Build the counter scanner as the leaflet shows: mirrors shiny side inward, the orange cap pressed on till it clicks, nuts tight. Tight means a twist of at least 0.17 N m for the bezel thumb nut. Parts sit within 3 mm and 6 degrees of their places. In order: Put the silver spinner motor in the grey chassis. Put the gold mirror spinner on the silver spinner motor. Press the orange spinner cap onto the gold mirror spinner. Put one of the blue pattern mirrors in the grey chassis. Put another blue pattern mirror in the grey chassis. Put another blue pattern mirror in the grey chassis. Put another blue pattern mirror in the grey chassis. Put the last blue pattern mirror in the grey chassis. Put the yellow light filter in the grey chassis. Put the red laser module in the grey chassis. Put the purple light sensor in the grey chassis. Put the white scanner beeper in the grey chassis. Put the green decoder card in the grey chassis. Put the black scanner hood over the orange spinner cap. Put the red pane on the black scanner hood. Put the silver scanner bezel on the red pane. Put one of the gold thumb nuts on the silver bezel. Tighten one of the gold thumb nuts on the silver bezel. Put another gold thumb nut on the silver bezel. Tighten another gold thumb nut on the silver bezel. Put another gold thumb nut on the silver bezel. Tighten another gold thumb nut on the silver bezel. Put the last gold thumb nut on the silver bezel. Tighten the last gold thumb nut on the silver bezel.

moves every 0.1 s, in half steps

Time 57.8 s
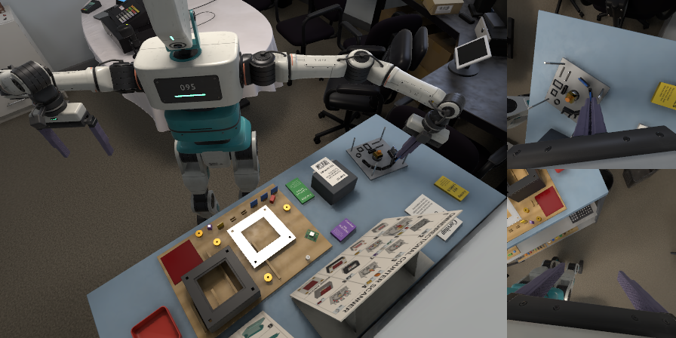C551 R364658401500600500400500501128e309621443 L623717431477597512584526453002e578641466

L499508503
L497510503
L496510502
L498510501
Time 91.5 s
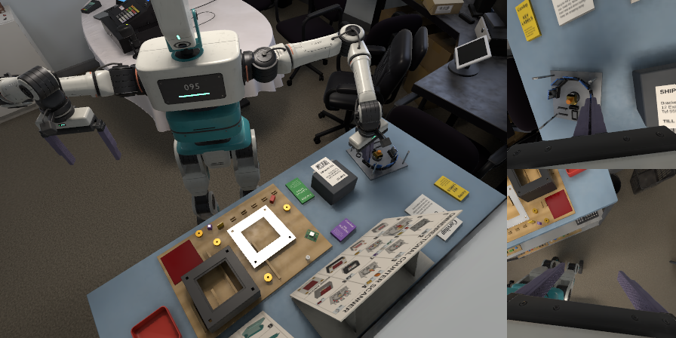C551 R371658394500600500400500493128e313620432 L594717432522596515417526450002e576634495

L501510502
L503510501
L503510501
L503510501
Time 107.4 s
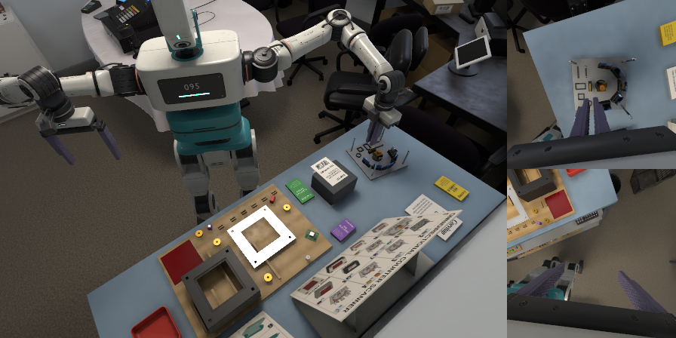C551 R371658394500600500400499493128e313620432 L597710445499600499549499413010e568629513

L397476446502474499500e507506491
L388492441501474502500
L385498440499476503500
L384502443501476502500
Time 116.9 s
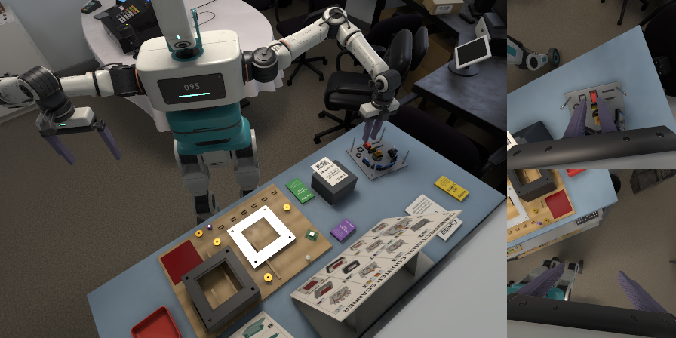C551 R371658394500600500400499493128e313620432 L600714454500600500597500525024e565628519

L415442447500544500500e501498497
L397472435500542500500e514508481
L387490428501540502500
L384498427501538502500
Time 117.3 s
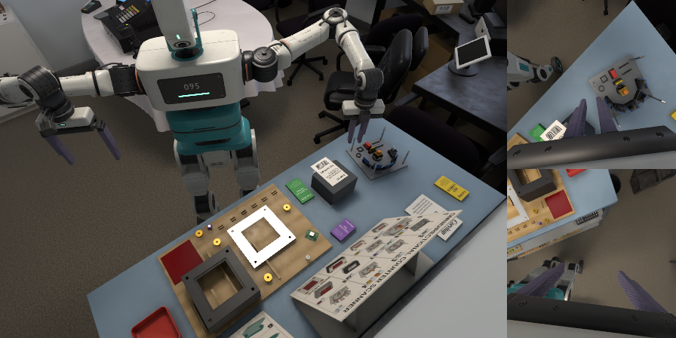C551 R371658394500600500400500493128e313620432 L582706443501600500600499497024e567629515

L385502429501538502500
L385502429501538502500
L385500429499538503500
L385500429499538503500
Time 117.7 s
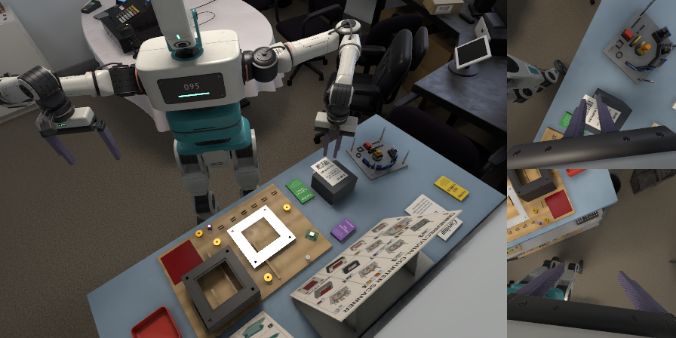C551 R371658394499600500400499493128e313620432 L554706426501600500594499465024e575632497

L384500432499538503500
L382500433501538502500
L383500434500538500500
L382502437498538501500e481536352
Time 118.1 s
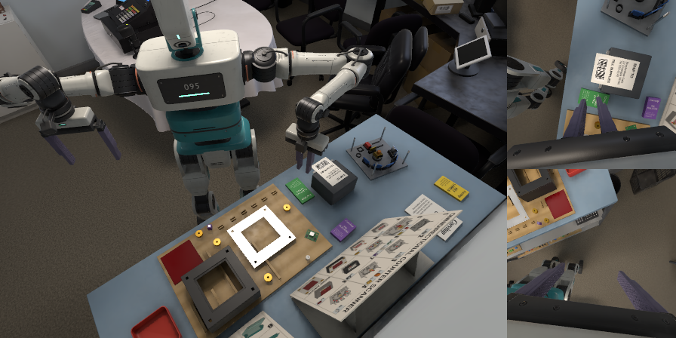C551 R371658394499600500400499493128e313620432 L528706411501600501579500439024e578642466

L380500438499536503500
L380498438499536503500
L379500440500538500500
L380500442500538500500
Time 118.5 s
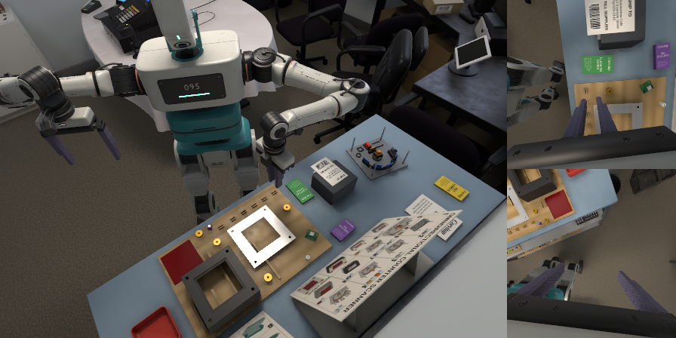C551 R371658394499600500400499493128e313620432 L502705398501600501559500419024e566648434

L379500440499538503500
L379500440499538503500
L379500440498538501500
L379500440496538502500
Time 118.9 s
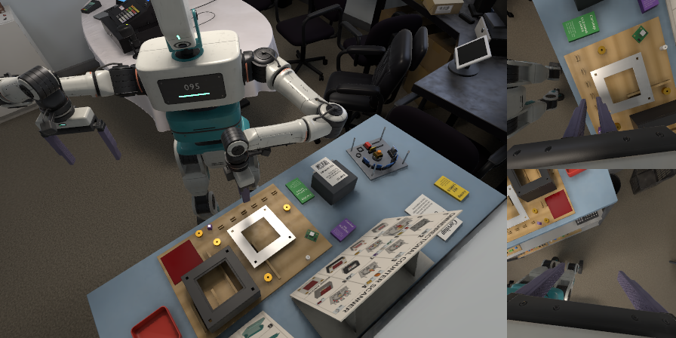C551 R371658394499600500400499493128e313620432 L479705386501600501537501407024e544650412

L379504440497540503500
L387518444499538503500
L403548450498532501500
L428568463496522502500
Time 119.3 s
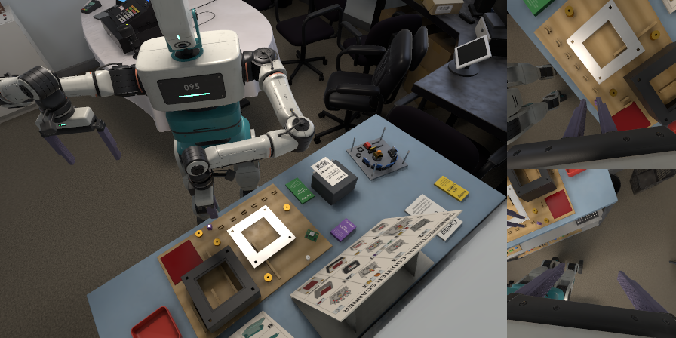C551 R371658394499600500400499493128e313620432 L452710373501600501507501400024e520651401

L463566479497512503500
L488548492
L498524496
hold
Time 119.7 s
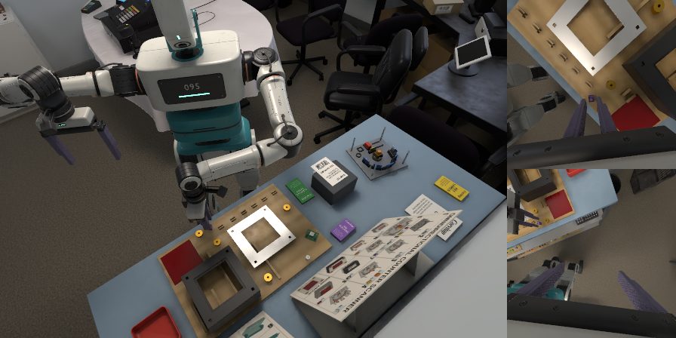C551 R371658394499600500400499493128e313620432 L446720370500600500502500400024e515655401

hold
hold
L503514501
L503528503
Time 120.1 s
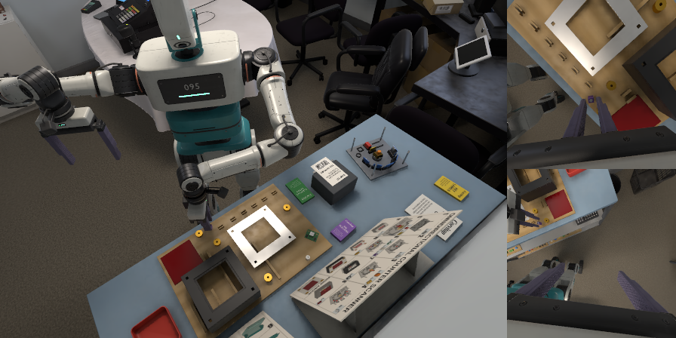C551 R371658394500600500400500493128e313620432 L447723370500600500502500400024e515656401

L503532503
L502526499
L502516499
hold
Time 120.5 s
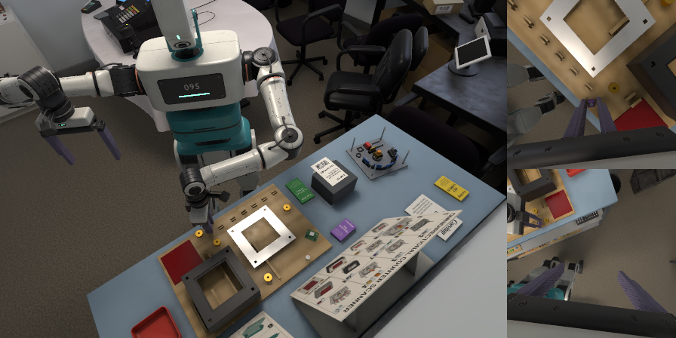C551 R371658394500600500400500493128e313621432 L447727370500600500502500400024e516659401

L500500500
hold
L500500500500500500476
hold
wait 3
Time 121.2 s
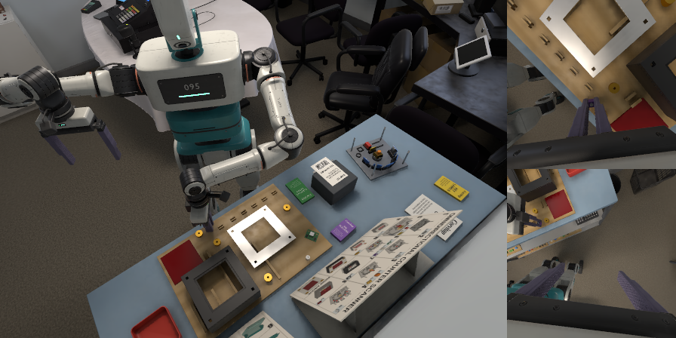C551 R371658394500600500400500493128e313620432 L447727370500600500502500400013e516659401

hold
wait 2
L500496500
L500480500
L500456500
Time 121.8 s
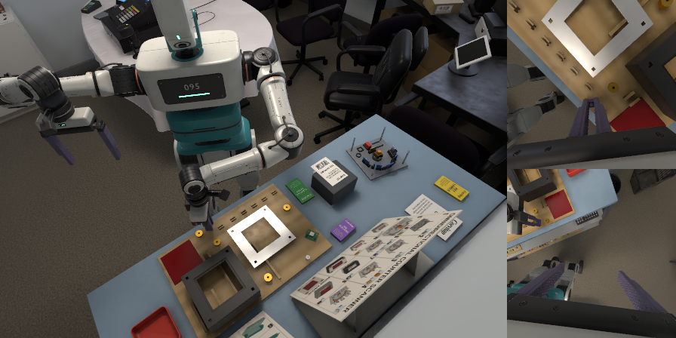C551 R371658394500600500400500493128e313620432 L447724370500600500502500400013e516658401

L500424500
L508402503
L542414521502496499500
L581444542502492499500
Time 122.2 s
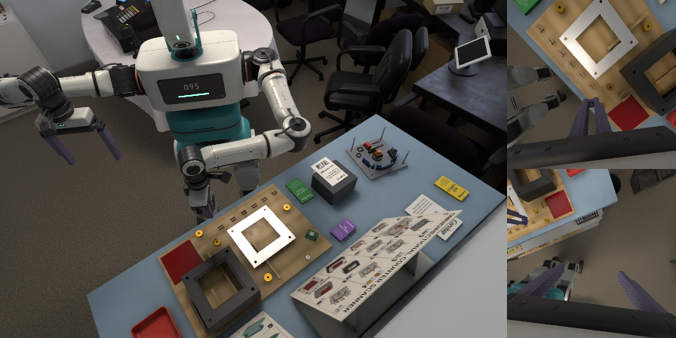C551 R371658394500600500400500493128e313620432 L451707372500600499503500400013e520649401

L608474554502490499500
L616492557502492499500
L616500559502492499500
L615502562504492498500
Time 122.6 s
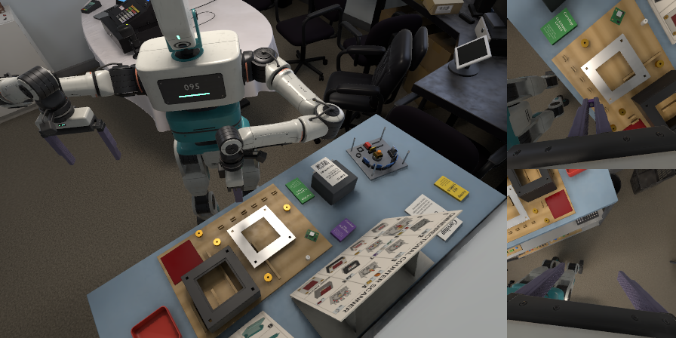C551 R371658394500600500400500493128e313621432 L478703386499600499510499401013e545649412

L617504561504492498500
L616502559502494499500
L616502559502494499500
L616502559503492497500
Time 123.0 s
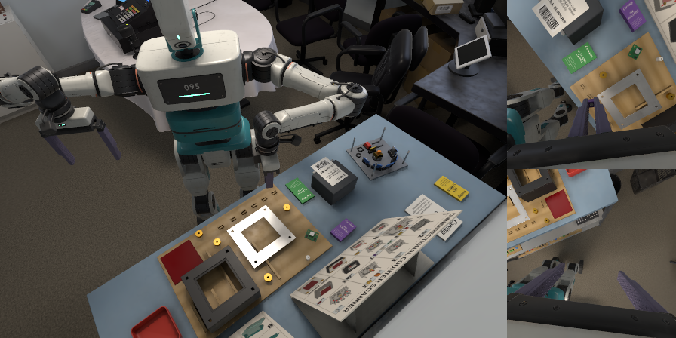C551 R371658394500600500400500493128e313621432 L503704398499600499516499401013e566648433

L617502561504492498500
L615502562502492499500
L615502562502492499500
L613502561502494499500
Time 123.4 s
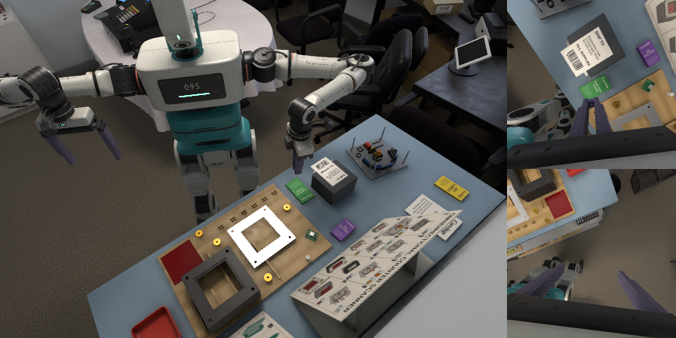C551 R371658394500600500400500493128e313621432 L528704412499600500521500402013e578643464

L613500563501494497500
L612500565499492498500
L611500566500492500500e477468629
L609500567502492499500
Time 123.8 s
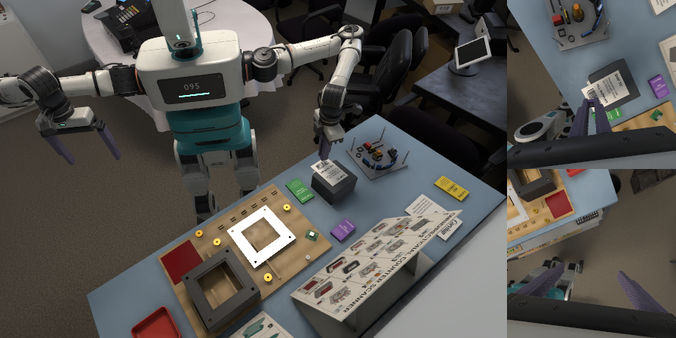C551 R371658394500600500400500493128e313620432 L553704426499600499527500404013e576634495

L609500567501492497500
L608500571501492497500
L608500571501492497500e462488570
L608502569502494499500e468492553
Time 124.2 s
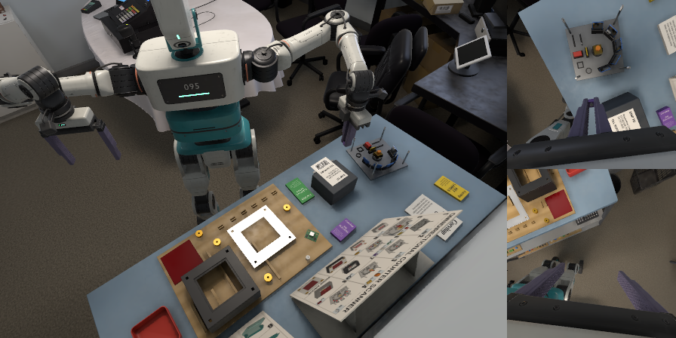C551 R371658394500600500400500493128e313620432 L576704442500600500532500405013e567629514

L607512568500494500500e474494537
L601528564501492497500e484502524
L568562543
L533590521
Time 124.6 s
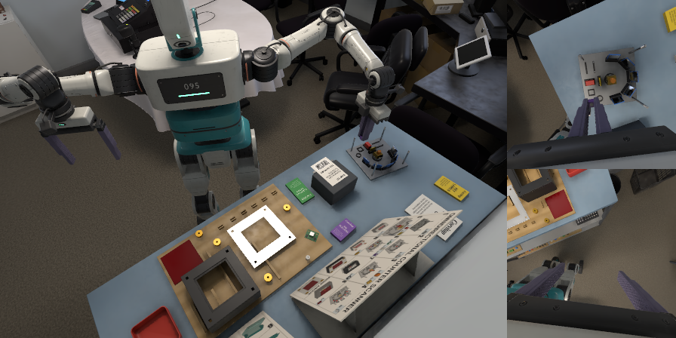C551 R371658394500600500400500493128e313620432 L594714453500600500536500407013e564629520

L511582506
L502556499
L499528498
hold
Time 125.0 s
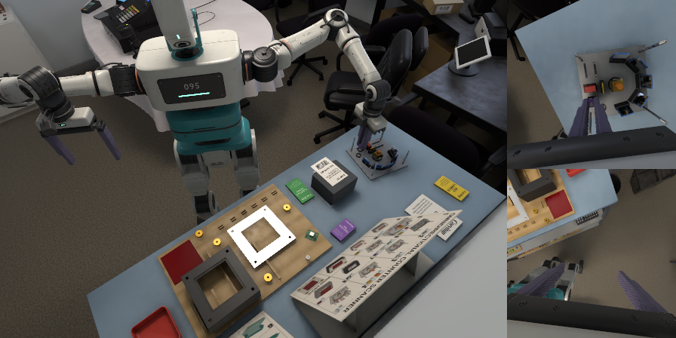C551 R371658394500600500400500493128e313620432 L595724453500600500536500407013e566630517

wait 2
L499502498
L499504498
L499506498
L500508500
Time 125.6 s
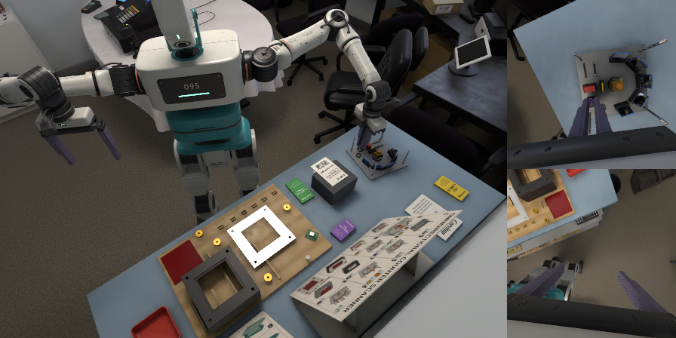C551 R371658394500600500400500493128e313620432 L595725453500600500536500407013e566630517

L500510500
L500512500
L500510500e499506503
hold
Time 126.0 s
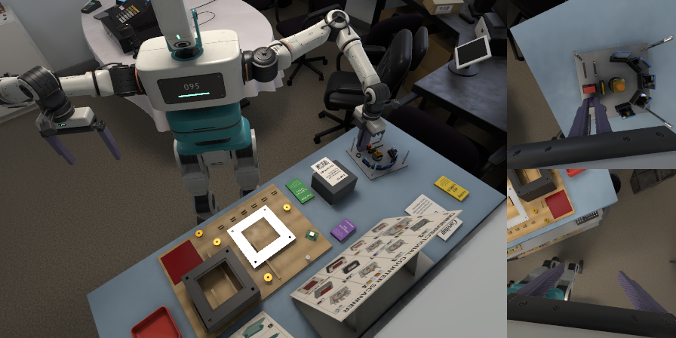C551 R371658394500600500400500493128e313621432 L595727453501600500536500407013e566631516

L500500500
hold
hold
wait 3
L500500500498500501514
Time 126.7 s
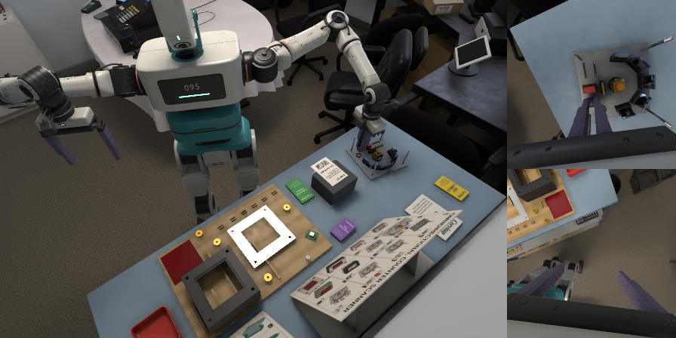C551 R371658394500600500400500493128e313621432 L595727453500600500536500407013e566631517

L500500500498500501511
hold
hold
hold
hold
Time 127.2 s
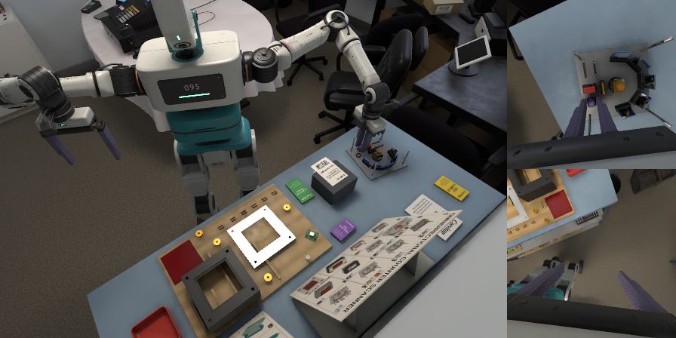C551 R371658394500600500400500493128e313621432 L595727453500600499536499407024e566631517

L500494500
L500474500
L500448500
L499416498500498500500
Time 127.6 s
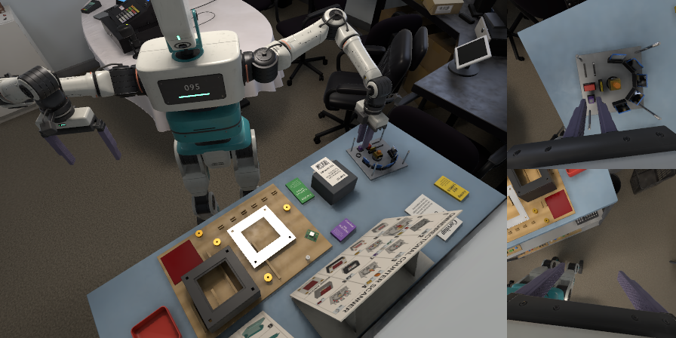C551 R371658394500600500400500493128e313621432 L595719453500600499536499407024e565630518

L491402484500492500500
L467422449503482501500
L448454413503474501500
L438480394501472502500e545518427
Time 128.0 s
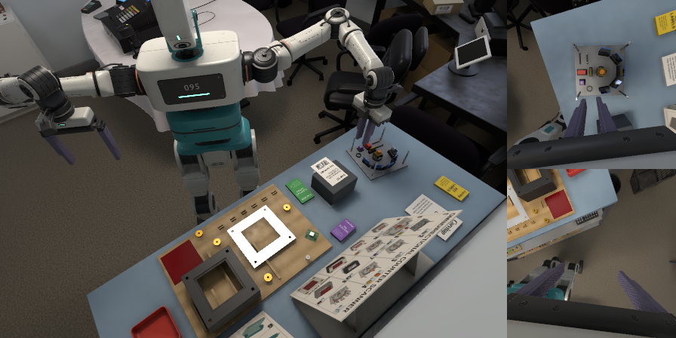C551 R371658394500600500400499493128e313621432 L587704440500600500550500413024e567628514

L434494391500472500500e546526413
L433500389500474500500e542526404
L433502389498474501500e534528396
L435500388498474501500
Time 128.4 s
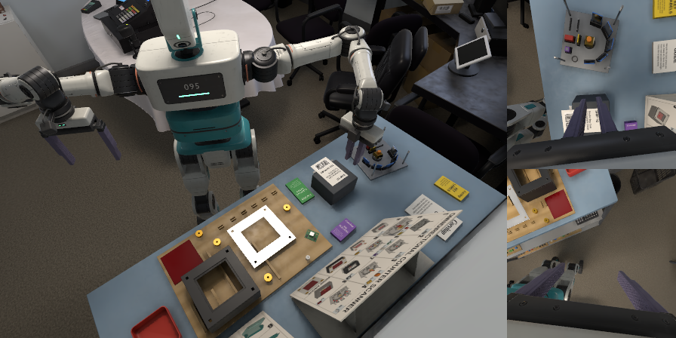C551 R371658394500600500400500493128e313620432 L573704415500600500566500425024e576634493

L436500390498474501500
L434500391498474501500
L434500391500474500500
L436500390500474500500
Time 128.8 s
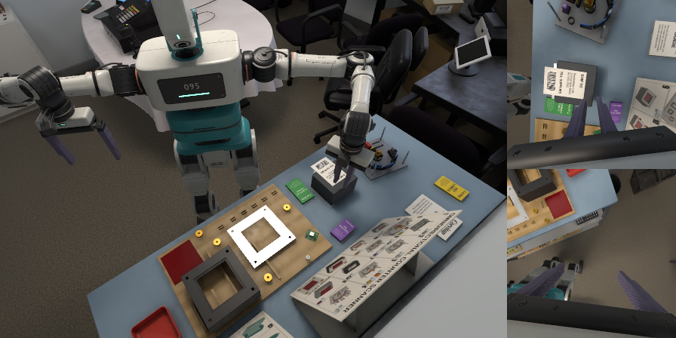C551 R371658394500600500400499493128e313620432 L558704391500600501580501439024e578642467

L436500390497474499500e473520381
L436500390497474499500
L436500390498476501500
L433500389498476501500
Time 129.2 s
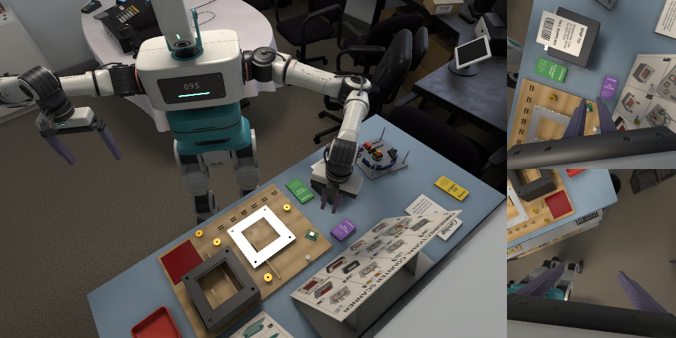C551 R371658394499600500400499493128e313620432 L544704367499600501590501456024e570646440

L435502388497474499500
L437512392497472499500
L443530401497474499500
L456562421497482499500
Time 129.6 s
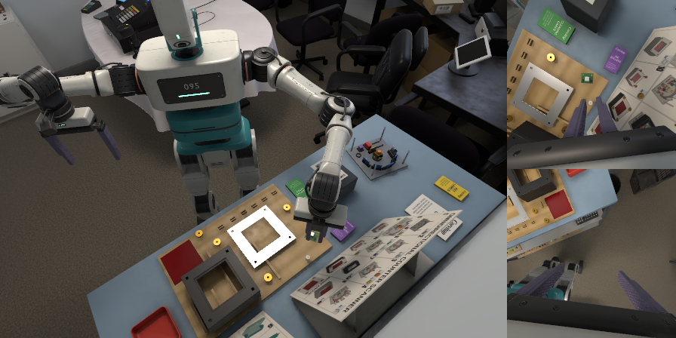C551 R371658394499600500400499493128e313620432 L531708345499600501597501474024e553648418

L473580446497490499500
L488572472
L498550490
L504526498
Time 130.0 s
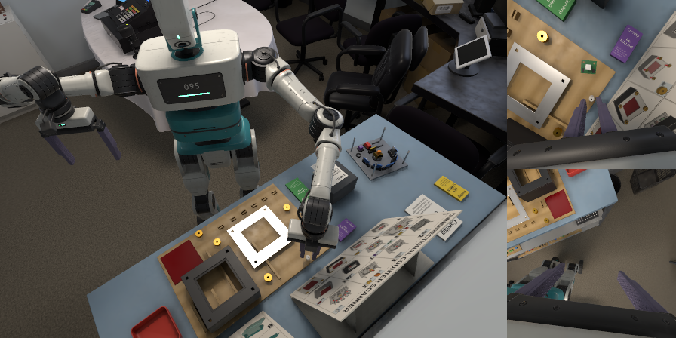C551 R371658394500600500400499493128e313620432 L528721340500600501597501477024e545653412

hold
hold
hold
hold
L501512502
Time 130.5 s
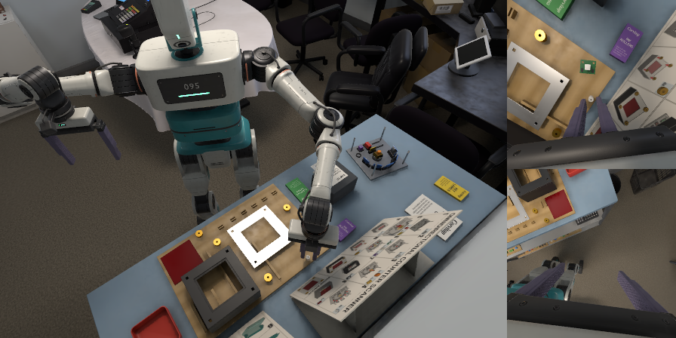C551 R371658394500600500400500493128e313620432 L528722340500600500597500477024e545653413

L500524504
L500528504
L500522500
L499512498
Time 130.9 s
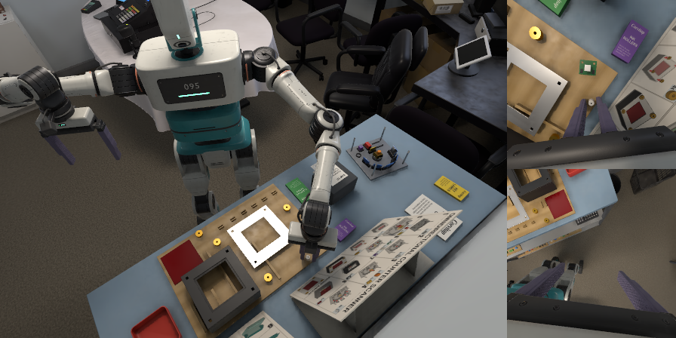C551 R371658394500600500400500493128e313620432 L528727340500600500597500477024e545656413

L500504500
hold
hold
L500500500500500500476
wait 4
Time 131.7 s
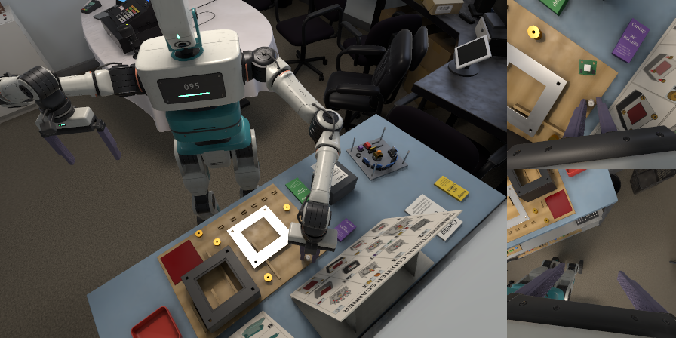C551 R371658394500600500400500493128e313620432 L528728340500600500597500477024e545656413

hold
hold
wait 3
L500498500
L500482500
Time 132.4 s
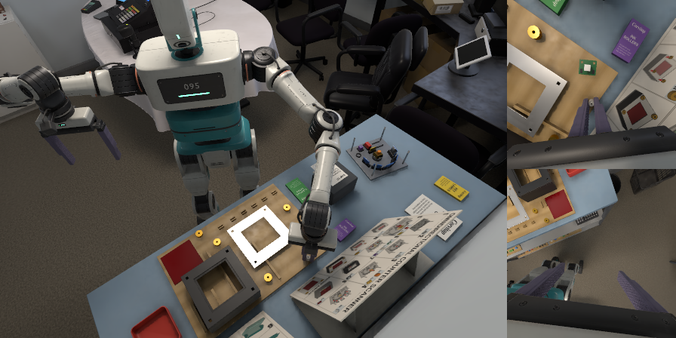C551 R371658394500600500400500493128e313620432 L528727340500600500597500477012e545656413

L502460504
L510430518
L521412534500498500500
L540426563500496500500
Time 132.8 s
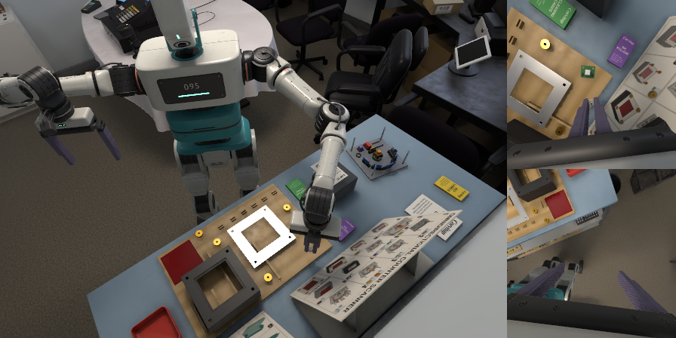C551 R371658394500600500400500493128e313620432 L529716343500600499597500477012e551651417

L556454591
L564478605503498501500
L566494609
L567502611503498501500
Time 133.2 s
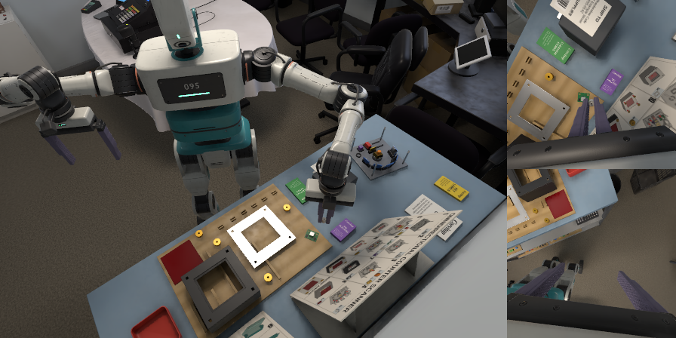C551 R371658394500600500400500493128e313620432 L543707365500600499598499479012e568648436

L567504611503498501500
L567502611503498501500
L567500611503498501500
L567502611503498501500
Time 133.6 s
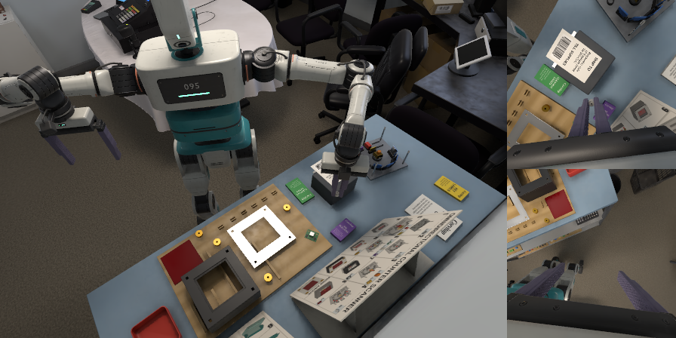C551 R371658394500600500400500493128e313620432 L558707389500600499598500481012e578644462

L567502611
L566500609502498499500
L566500609e489462613
L566500609501498502500
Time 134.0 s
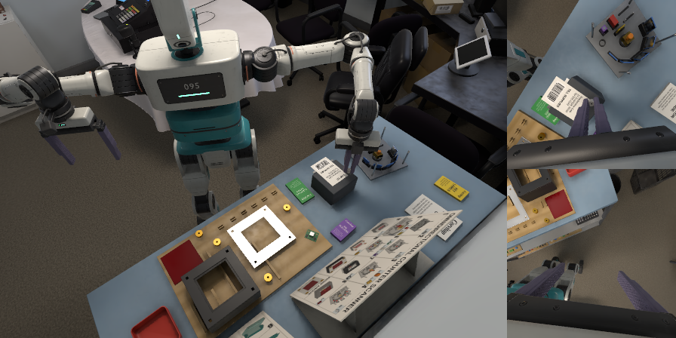C551 R371658394500600500400500493128e313620432 L572708413501600500598499482012e578635488

L565502607501496502500
L566510609
L563522602
L550550583
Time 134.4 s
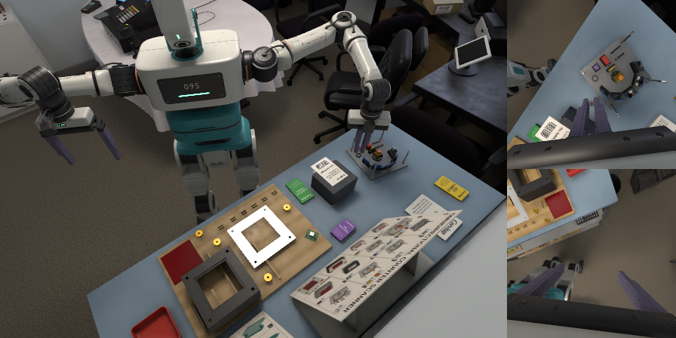C551 R371658394500600500400500493128e313620432 L586710437500600500599500484012e570627509

L536576559499498498500e487500525
L520572533
L509552511
L502526504502500499500
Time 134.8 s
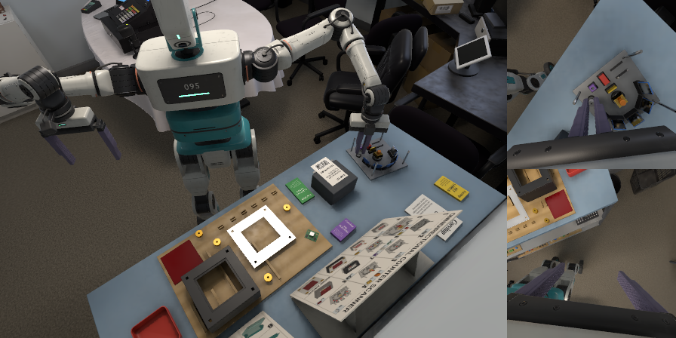C551 R371658394500600500400500493128e313620432 L592724445500600499599500484012e569627511

hold
hold
L499500498
L499502498
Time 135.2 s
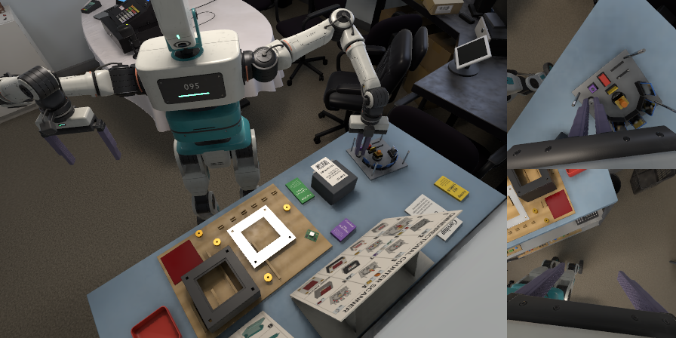C551 R371658394500600500400500493128e313620432 L591725445500600500599500484012e569627511

L500504500
L500506500
L500508500
L500508500
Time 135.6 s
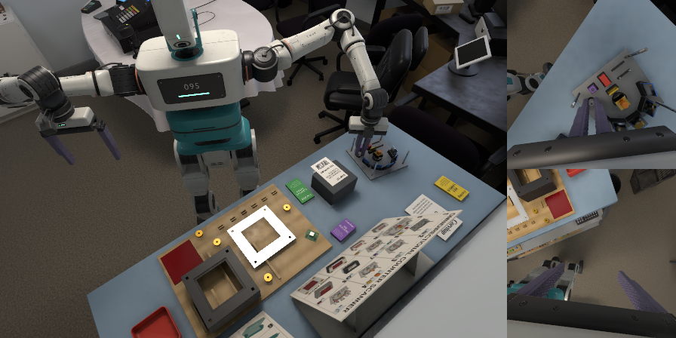C551 R371658394500600500400500493128e313620432 L592727445500600500599500484012e570628510

L500508500
hold
hold
L500502500500500500514
L500502500500500500512
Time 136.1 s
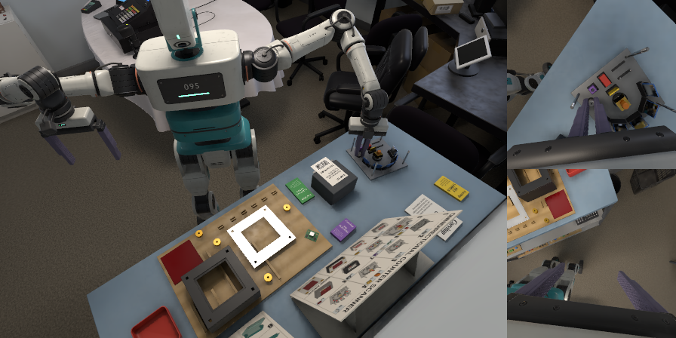C551 R371658394500600500400500493128e313620432 L592727445500600500599500485012e570628510

hold
hold
L499496498
L499476498500496500500
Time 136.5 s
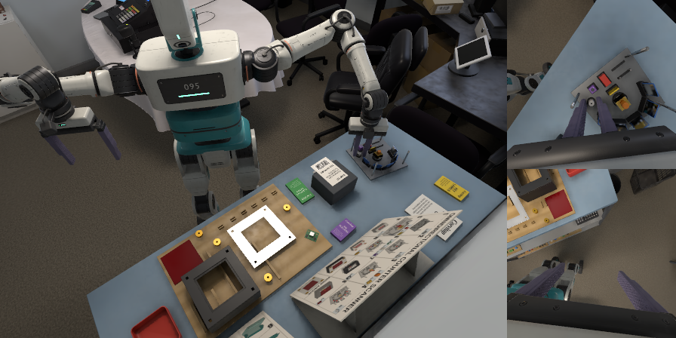C551 R371658394500600500400500493128e313620432 L591727445500600500599500485024e570628510

L497452497500490500500
L485424480500474500500
L471410458500460500500e502500495
L452432429501454502500e520516465
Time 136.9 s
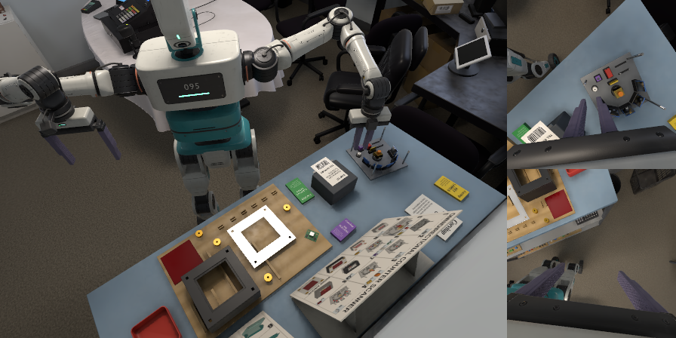C551 R371658394500600500400500493128e313620432 L587710439501600500600499507024e569626511

L435464404501454502500
L428486392500456500500
L425496390500458500500
L425500390500460500500
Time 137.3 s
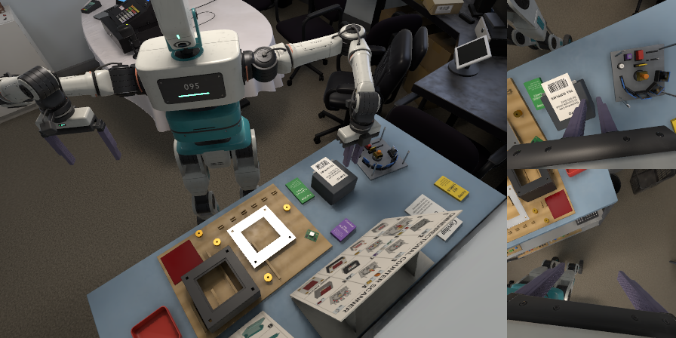C551 R371658394500600500400500493128e313620432 L573707418500600500593500536024e576633493

L427500390500460500500
L425500390498460501500
L425500390498460501500
L425500390500460500500
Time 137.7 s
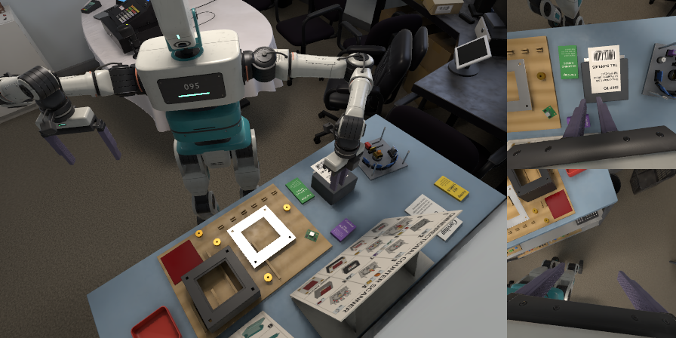C551 R371658394499600500400499493128e313620432 L555707391500600500576500565024e578643466

L425500390500460500500e469530376
L425504390497460499500e458522381
L429512393497460499500e451516390
L437538407498464501500e448524407
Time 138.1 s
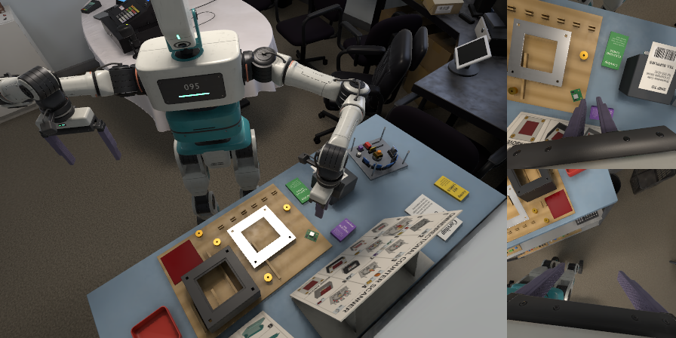C551 R371658394500600500400499493128e313620432 L539709368500600501553499585024e569649439

L450560423498472501500
L472566455497486499500
L490554482497496499500
L499532498
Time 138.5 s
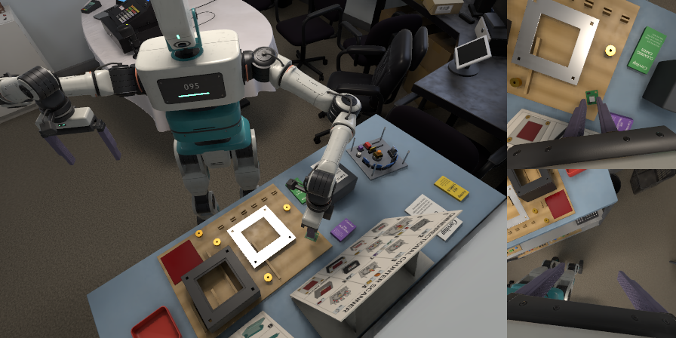C551 R371658394500600500400500493128e313620432 L533721359500600501545499589024e561654429

hold
hold
hold
L500510500
